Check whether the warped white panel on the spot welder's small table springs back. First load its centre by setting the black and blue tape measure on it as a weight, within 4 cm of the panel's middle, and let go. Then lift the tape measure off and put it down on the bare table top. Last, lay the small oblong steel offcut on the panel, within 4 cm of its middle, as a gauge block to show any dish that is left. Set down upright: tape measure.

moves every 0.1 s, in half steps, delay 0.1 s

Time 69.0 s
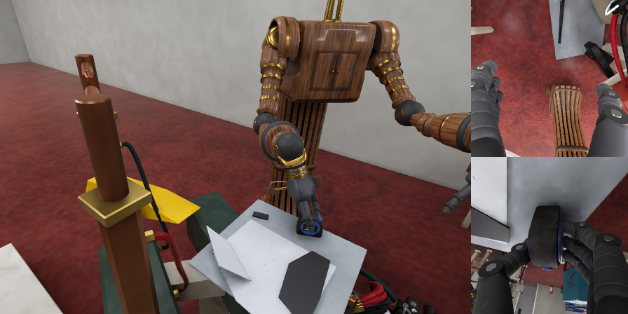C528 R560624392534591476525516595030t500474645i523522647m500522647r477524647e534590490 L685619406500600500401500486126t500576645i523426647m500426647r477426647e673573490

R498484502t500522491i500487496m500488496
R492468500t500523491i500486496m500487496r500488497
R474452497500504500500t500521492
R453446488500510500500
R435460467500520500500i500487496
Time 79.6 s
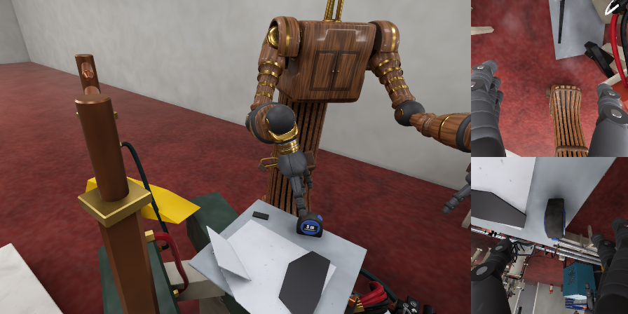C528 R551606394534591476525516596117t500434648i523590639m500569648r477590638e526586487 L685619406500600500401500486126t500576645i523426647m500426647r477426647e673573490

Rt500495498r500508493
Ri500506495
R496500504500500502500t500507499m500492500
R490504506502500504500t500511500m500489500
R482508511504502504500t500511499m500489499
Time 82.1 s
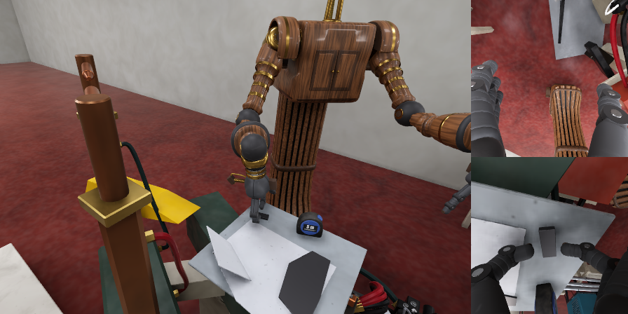C528 R525632408516599499532496595032t500473630i523602629m500522630r477603629e517587494 L685619406500600500401500486126t500576645i523426647m500426647r477426647e673573490

R502500500r500502498
R504504498
R504508498
R502510498
R500508500
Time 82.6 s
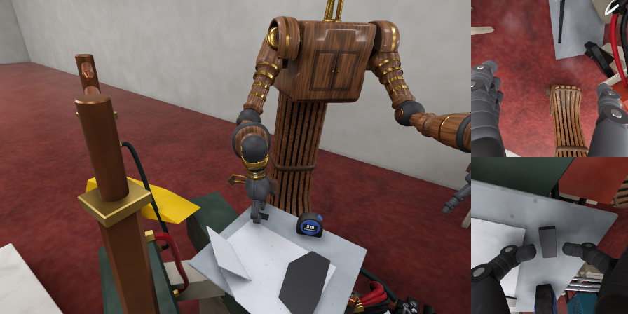C528 R526633408516599499532496595031t500474629i523602629m500523631r477601631e517588494 L685619406500600500401500486126t500576645i523426647m500426647r477426647e673573490

R500506500
R500508502
R500508502
R500512502
R500498500
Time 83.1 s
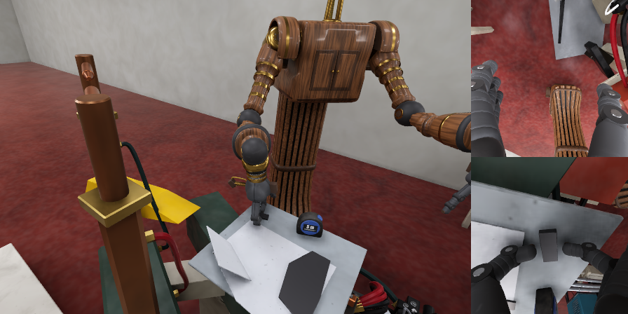C528 R526635408516599498532496595031t500475628i523602629m500523631r477601631e518588494 L685619406500600500401500486126t500576645i523426647m500426647r477426647e673573490

Rt500499501
Rt500499501
hold
hold
hold
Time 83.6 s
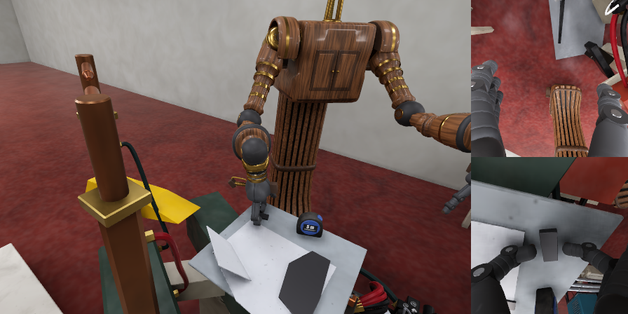C528 R526635408516599499532496595031t500475629i523602629m500523631r477601631e518588494 L685619406500600500401500486126t500576645i523426647m500426647r477426647e673573490

R500502502t500505500m500495500r500502498
R500504502
R500504502m500495500
Rt500503500m500495500r500502498
Rm500495500
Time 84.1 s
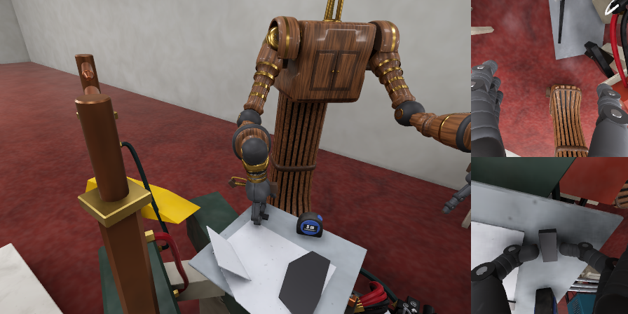C528 R526635408516599499532496595023t500478629i523602629m500519631r477601631e518588494 L685619406500600500401500486126t500576645i523426647m500426647r477426647e673573490

Rt500503500m500495500
Rt500503500m500495500
Rt500500499m500498499
Rt500504498i500497503m500492495r500500499
Rt500507496i500494505m500486491r500497502
R498496500t500509496i500494505m500485491r500494504
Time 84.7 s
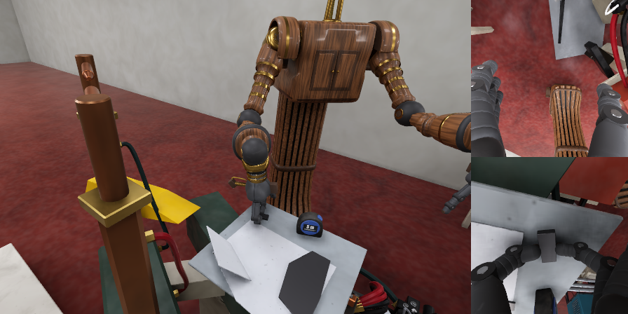C528 R526635408516599499532496595016t500480628i523602630m500514630r477599632e518588494 L685619406500600500401500486126t500576645i523426647m500426647r477426647e673573490

R498490500t500510496i500494505m500485492r500495504
R500484500i500494505r500497502
R502478500i500493505r500499501
R500468500
R500458500r500498501
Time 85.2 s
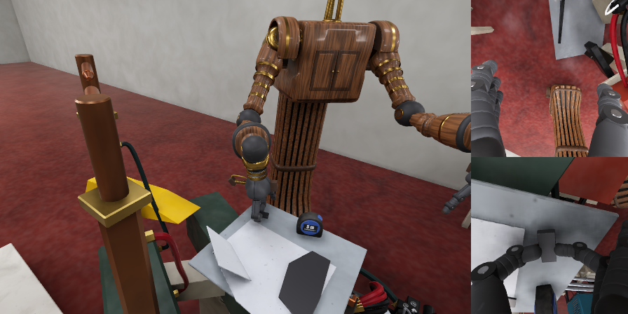C528 R526632408516599499532496595014t500481628i523592638m500513630r477590639e517588494 L685619406500600500401500486126t500576645i523426647m500426647r477426647e673573490

R500442494500506498500i500496502
R500432488502512496500
R497444476502522496500i500496503r500497502
R497468468502530494500i500495503r500496502
R499488464502532494500i500497502
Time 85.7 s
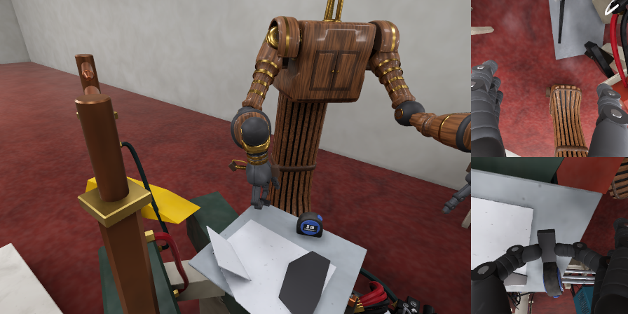C528 R526618405518598498541495591014t500482628i523586641m500513630r477588641e516583489 L685619406500600500401500486126t500576645i523426647m500426647r477426647e673573490

R497496464502534494500i500501499
R497498464502534494500i500501499r500497501
R497498466500534494500r500496502
R499498466498534494500i500498501r500496502
R497498466498534494500i500497501r500496502
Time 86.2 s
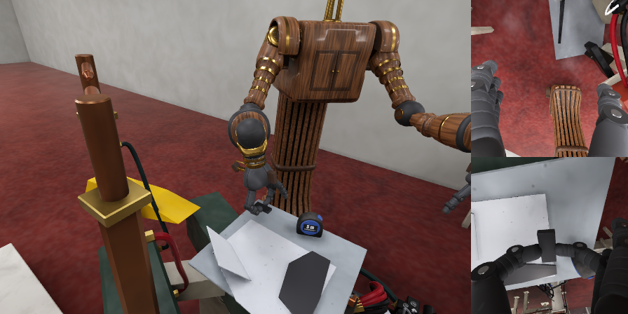C528 R525617395522597493567490574014t500482629i523584643m500513630r477582643e517578483 L685619406500600500401500486126t500576645i523426647m500426647r477426647e673573490

R497498464498532494500
R497500464498532494500i500497501
R499500466498534494500i500496501
R499498466498534494500
R499498466498532494500
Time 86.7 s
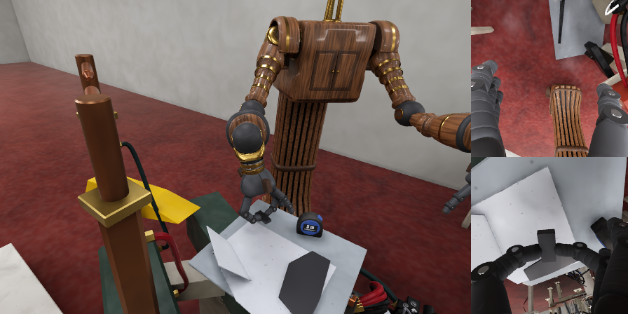C528 R525617385525596485586486549014t500482629i523579644m500513630r477578645e519574478 L685619406500600500401500486126t500576645i523426647m500426647r477426647e673573490

R499498466496532494500
R497498466496532494500
R497500466496532494500
R499498466494534496500
R499500466494534496500
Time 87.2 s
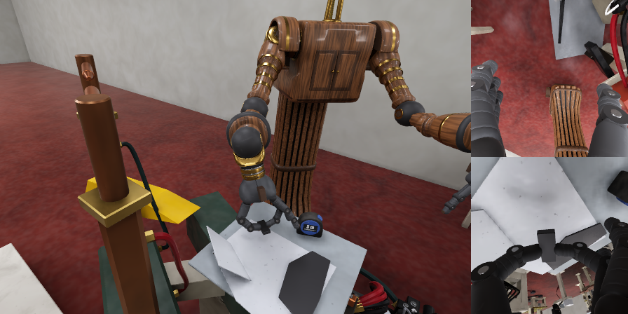C528 R524617375524594475596481522014t500482629i523577645m500513630r477578645e521570475 L685619406500600500401500486126t500576645i523426647m500426647r477426647e673573490

R499506468494530496500
R499518470496528496500
R499538478496522498500
R499554486498514500500
R500554494498508500500
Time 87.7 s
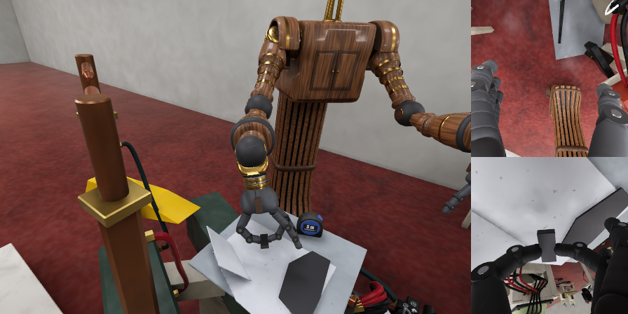C528 R524621366519592465598478496014t500482629i523577645m500513630r477578645e524568472 L685619406500600500401500486126t500576645i523426647m500426647r477426647e673573490

R500544498
R498532502
R500518500
R500508500
R500502502
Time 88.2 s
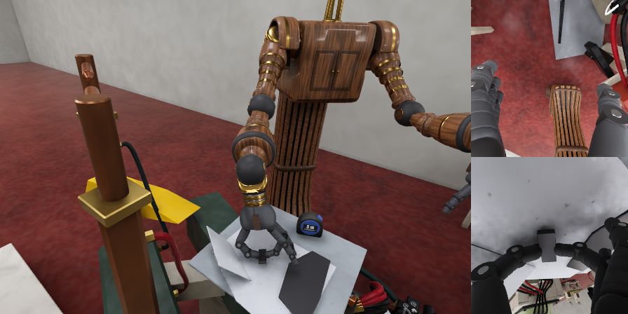C528 R524632365518591464597478493014t500482629i523577645m500513630r477578645e526566470 L685619406500600500401500486126t500576645i523426647m500426647r477426647e673573490

hold
hold
Rt500507496m500488494
R500498500t500503499m500496499
R500496500t500499500m500501500
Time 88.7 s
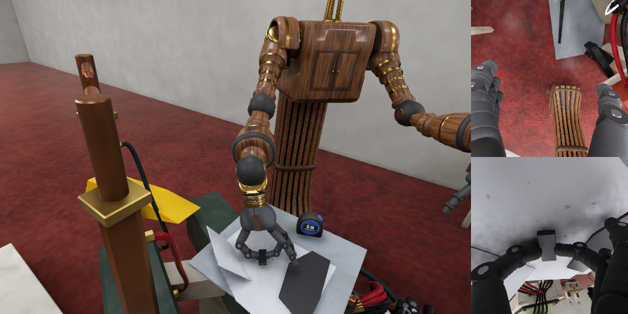C528 R524633365518591464597478493014t500482628i523577645m500513630r477578645e526566470 L685619406500600500401500486126t500576645i523426647m500426647r477426647e673573490

R500494500t500498500m500502500
R500484500t500496500m500504499
R500470502t500491501i500508496m500510500r500508496
R500450502t500487501i500516492m500515500r500514492
R500438500500500502500t500490501i500519489r500519488
